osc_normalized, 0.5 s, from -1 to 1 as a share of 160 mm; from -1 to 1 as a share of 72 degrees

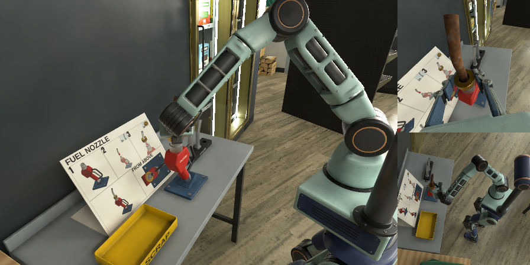R 518 276 290, 69 -43 -58, -53 -85 0, 54. Camera -152 719 720, 68 -56 -47, -64 -77 0

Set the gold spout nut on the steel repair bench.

[-0.001, -0.028, 0.000, 0.000, 0.005, 0.559, 0.42]
